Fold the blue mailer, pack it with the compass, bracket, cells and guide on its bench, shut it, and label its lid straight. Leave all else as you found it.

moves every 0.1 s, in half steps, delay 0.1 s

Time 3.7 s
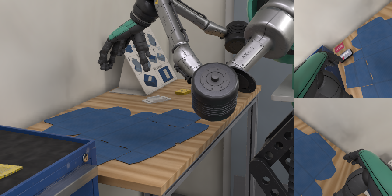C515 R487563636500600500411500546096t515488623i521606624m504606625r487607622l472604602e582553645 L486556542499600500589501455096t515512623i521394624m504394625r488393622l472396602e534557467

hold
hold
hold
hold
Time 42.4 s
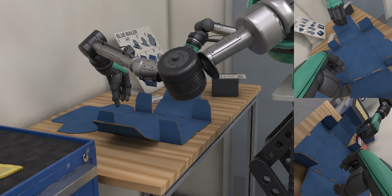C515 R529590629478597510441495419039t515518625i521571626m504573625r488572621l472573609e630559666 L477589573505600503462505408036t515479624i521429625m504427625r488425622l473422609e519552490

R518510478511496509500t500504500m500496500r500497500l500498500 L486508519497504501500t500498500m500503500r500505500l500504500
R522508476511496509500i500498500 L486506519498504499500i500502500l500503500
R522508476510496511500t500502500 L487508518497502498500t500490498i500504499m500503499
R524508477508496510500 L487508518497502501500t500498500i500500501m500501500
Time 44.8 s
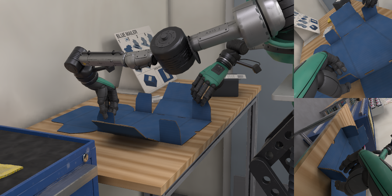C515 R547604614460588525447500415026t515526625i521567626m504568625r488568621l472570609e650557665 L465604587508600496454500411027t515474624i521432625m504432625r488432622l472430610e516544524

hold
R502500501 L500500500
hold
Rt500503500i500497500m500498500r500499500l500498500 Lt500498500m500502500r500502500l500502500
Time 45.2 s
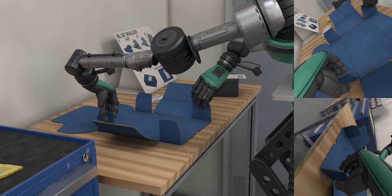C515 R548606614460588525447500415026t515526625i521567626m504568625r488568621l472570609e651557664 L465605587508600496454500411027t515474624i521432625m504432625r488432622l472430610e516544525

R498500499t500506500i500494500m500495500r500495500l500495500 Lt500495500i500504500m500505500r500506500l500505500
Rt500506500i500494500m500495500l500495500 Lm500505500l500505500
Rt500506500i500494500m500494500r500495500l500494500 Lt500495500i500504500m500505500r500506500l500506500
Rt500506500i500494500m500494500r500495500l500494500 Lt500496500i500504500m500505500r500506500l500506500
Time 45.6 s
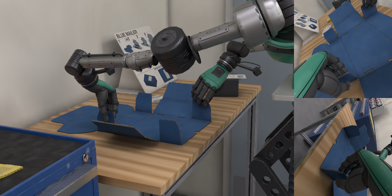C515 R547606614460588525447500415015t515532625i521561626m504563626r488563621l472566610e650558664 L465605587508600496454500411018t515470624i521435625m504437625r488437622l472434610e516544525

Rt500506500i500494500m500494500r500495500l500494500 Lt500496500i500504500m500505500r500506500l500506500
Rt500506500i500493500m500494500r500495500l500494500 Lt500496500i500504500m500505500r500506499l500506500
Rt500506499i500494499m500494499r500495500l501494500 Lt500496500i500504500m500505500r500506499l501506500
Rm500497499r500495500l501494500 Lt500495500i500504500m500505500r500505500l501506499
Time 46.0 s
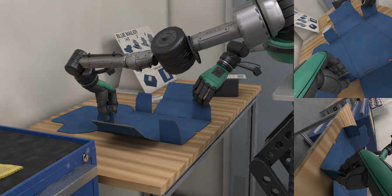C515 R547606614460588525447500415002t516538625i521554626m504555626r488557622l472558610e650558664 L465605587508600496454500411008t515465624i521440625m504443625r488445622l472442610e516544525

Rt501513495i500494497r500492500l500494500 Lt500495500i500504500m500505500
Rt502524490i499488495m500496497 Lt499500500i500505500r500499500
Rt504533483i499482492m501492496r500495498 Li500505500m500501499
Rr501493497 Lt500500499i500505500m500500499
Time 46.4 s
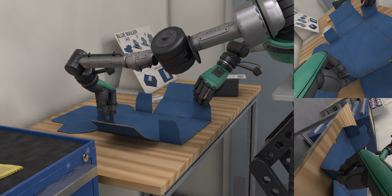C515 R547606614460588525447500415000t515540624i520553625m504554625r487552623l472551610e650558664 L465605587508600496454500411003t515464625i521446625m504447626r488446622l473447609e516544525

Lt501486496i500503498m500504498r500501499l500503500
Rr501494497 Lt503474490i499508495m500507497r500503499
Lt505466484i499514492m501510495r500504498
Rm500494497 Lm501511495
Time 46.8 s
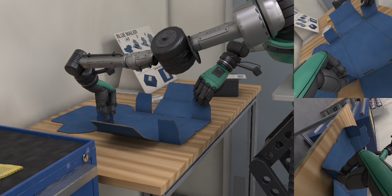C515 R547606614460588524447500415000t515541624i516553625m505553625r487552622l472551610e650558664 L465605587508600496454500411000t515461624i521448624m504447626r487446621l472448609e516544525

Ll502502499
R499498497 L502498501
Lr501503499
L502500501
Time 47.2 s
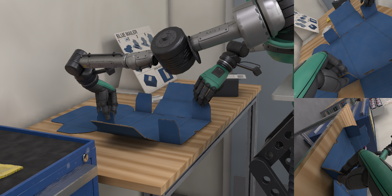C515 R547606614460588524447500415000t515541624i517553625m504553625r487552622l472551610e650558664 L465605587507600496454500411000t516461624i524449624m504448626r487447621l473449609e516544525

R498500499
L501500503
R498500499
R498498496
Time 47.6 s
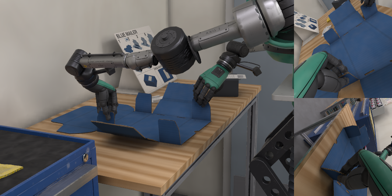C515 R547606613460588524447500415000t515540624i517552625m504553625r487552622l472551610e650558664 L466605587507600496454500411000t516461624i524449624m504448626r488447621l473449609e516544526

hold
L502498501
R498500499
R499500497
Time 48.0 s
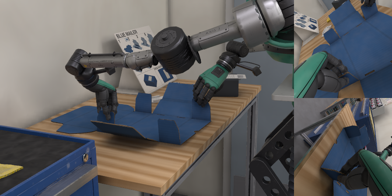C515 R547606613460588525447500415000t515540624i517552625m504553625r487552622l472551610e650559664 L466605587507600496454500411000t516461624i524449624m504448626r488447621l473449609e516544526

hold
Li495514493r500504498l503502499
Rt504532484i502482491m500495497r502493497
hold
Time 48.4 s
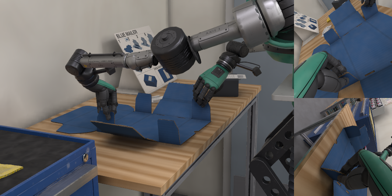C515 R547606613460588524447500415000t515541624i519553625m504553625r487552622l472551610e649559663 L466605587508600496453500412000t515461624i517449624m504448626r487447621l472448609e516544525

Ri501483492 Li502511495
R500500500i497487494m500495498 L499500502
Ri499485494
Ri501483492r501493496
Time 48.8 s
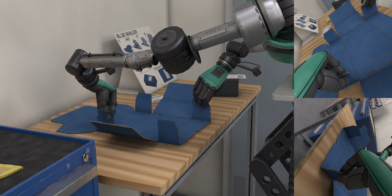C515 R547606613460588525447500415000t515541624i519553625m504553625r488552622l472551610e650559663 L466605587508600496453500412000t515461624i519448624m504448626r487447621l473448609e516544526

Rt503531484i498484493
R495496504497500493500i495488495 L504498498505498508500
R491490511491500485500i496487494r501494497 L512496496511498516500
R487488513487500480500i500483492 L516494493513498520500e503544405
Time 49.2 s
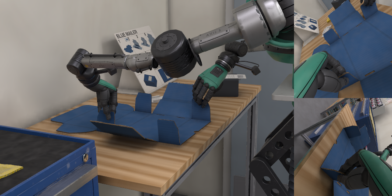C515 R546605614463590523448500415000t515541624i521553626m504553625r488553622l472551610e649559664 L466605587504600498453500412000t515460624i519448624m504448626r487447621l473448609e516546523

R484488514483502478500i498484493 L518494495514498523500e505532413
R483488515484502476500 L522496495516500524500
R483488515484500476500i503482492 L524498496516500524500
R483490515484500476500 L521498497516498524500
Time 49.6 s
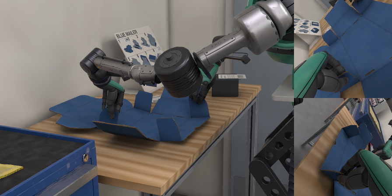C515 R544603616479597513447500415000t515540624i517552625m504553625r488553622l472551610e641560665 L470604586486599507453500412000t515460624i519448624m504448626r487447621l472448609e518554505

R482492514484502476500 L521498497516498524500t504470486i501513495m501511494l502503499
R480492513484502476500i501485493m500496498 L521498497516500524500
R480494513484502476500 L522500495515500526500
R479496515484502476500 L521504497515500526500
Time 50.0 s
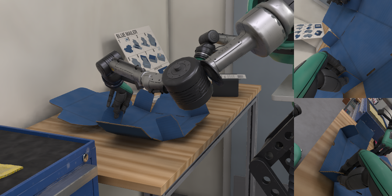C515 R541602619496600503448500415000t515540624i519551625m503553625r488554622l472551610e633561665 L473604586469594516454500411000t515459624i521447625m503447626r487446621l472449609e522558492

R479496515484502476500 L521504497516500527500
R479498515484502476500 L521506497517500525500i499514493m502512492r501506497
R480500513484502476500 L521506497516500524500
R480502513486502477500 L521508497515500526500
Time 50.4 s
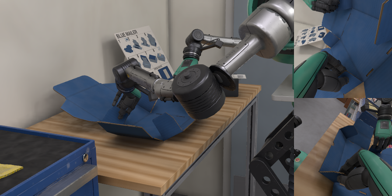C515 R537602621514599492448500415000t515540624i519551625m503554625r488554622l472551610e623563663 L477605586452584525454500411000t516460624i522447625m505448626r487446621l472450609e527561482

R480504516490502482500 L521510497515500526500
R485504512493502489500 L517508499512500519500
R491502506
hold
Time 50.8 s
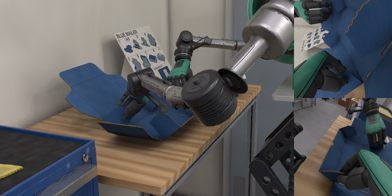C515 R535602623525596485448500415000t515540624i519551625m503554625r488554622l472551610e615563661 L480606585440573531454500411000t516460624i522447625m506448626r487446621l473450609e532562475

Lt502470486m499512494l503502499
Ri501486494r501491495 L502502501
hold
R496502500502500501500t503528487i500490496m501497499r501492496 L502502497502500501500t501474488i498511495m502511493l503501499
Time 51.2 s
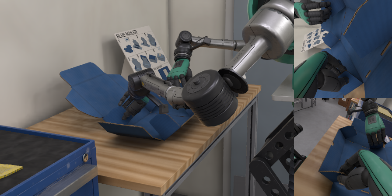C515 R534602623525596485448500415000t515540624i523551625m503554625r488554622l472551610e614563661 L480606585440573531454500411000t516460624i522447625m502448626r487446621l473450608e532562475

R488502497502496501500t502526488i498494497m501498499r501493496 L502502489502496501500t501477490i498510496m503510494l503500499
R483502497502492501500t501524490i498495498 L502502485502492501500t501479491i498509496
R482504495502492504500t501522491r501493496 L501502484500492500500t500481492i499508496m501509494r501505498l502499500
R481506497504494505500t502520492 L501502484500494500500t500482493i499508497m500509495l502498500
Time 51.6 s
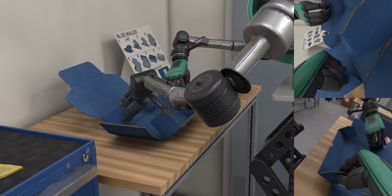C515 R532602623525596487452500412000t515540624i521552625m504555625r488556622l472551610e612563660 L480606583438573530457500410000t516460624i521447625m505448626r487446621l473450608e533562473

R483508501503498507500m500497499r500492496 L502502485500494500500t500483493i499507497
R483510504505502508500t502519493 L506506487502494501500t500483494
R484512507506502509500i499495498 L510510492t500484494i500507497l502499500
R484516507505502510500t502518493i500496498 L513512494i500507498m500509495
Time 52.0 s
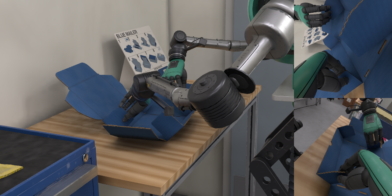C515 R529602623520598490455500411000t515540625i521551625m504555626r487559622l472551610e609563659 L482606580437572528461501408000t515460624i520446625m505448626r487447621l473448608e535562470

R484518507505502510500 L513516494500500500500t500484494m500508495l502498500
R486522508506502509500r502492496 L514520492
R489522507506502509500t501517494m500495498 L513522491498500499500
R491524506506502509500m500494497 L513526491498500499500l502499500
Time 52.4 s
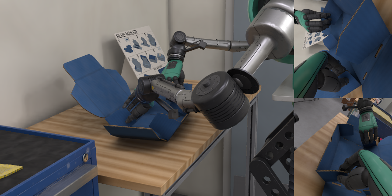C515 R525604624513599493455499411000t515541624i522552625m504557626r487557621l472551610e609563658 L484607579436571528460501408000t514460624i520446625m504448626r487447621l472447608e537562469

R491524506506502509500 L511528493498500499500
R491526506506502509500 L510528492498500499500t503484494r501503499l501500500
R491528506506502509500 L507530493498500499500
R491528506 L504530493498498499500t505484494l499497501
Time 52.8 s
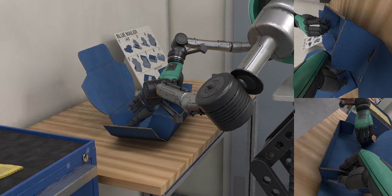C515 R523606626505600497454499411000t513541624i522552625m504557626r487556621l472551610e610564658 L487610578435570529460501408000t512460624i520445626m504448625r488449621l474445608e539563467

R492528505503502502500 L502532494
R495524504t505516494i499496499r501495497 L499530494
R499520502 Lt506485495i500510496r500501499
hold
